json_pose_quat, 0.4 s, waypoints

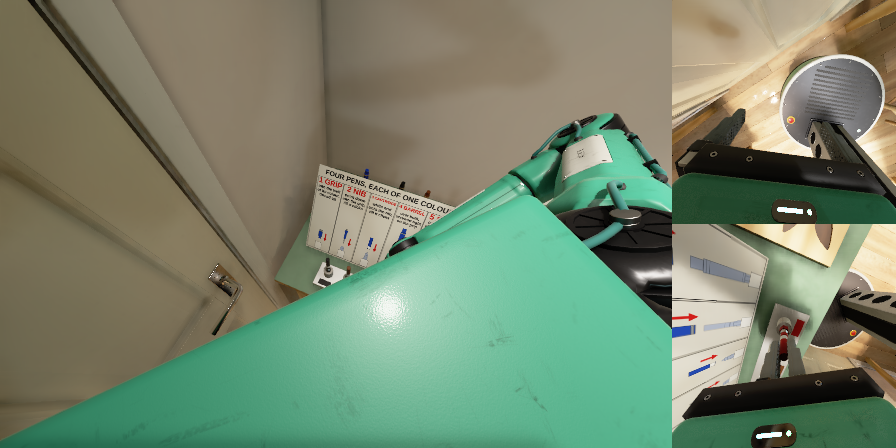R 249 -270 920, 0 1 -100, -95 32 0, 11. L 130 289 706, 0 0 -100, 0 -100 0, 110. Base. Head -26 60. Camera 111 -30 1676, 45 -22 -87, -43 -90 0
{"right": {"position": [0.249, -0.270, 0.920], "rotation": [0.003, -0.584, 0.812, 0.002], "gripper": 0.011}, "left": {"position": [0.130, 0.289, 0.706], "rotation": [0.000, 1.000, 0.000, 0.001], "gripper": 0.110}, "base": [0.000, 0.000, 0.000], "head": [-0.450, 1.050]}

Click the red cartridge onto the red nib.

{"right": {"position": [0.249, -0.270, 0.916], "gripper": 0.000}}
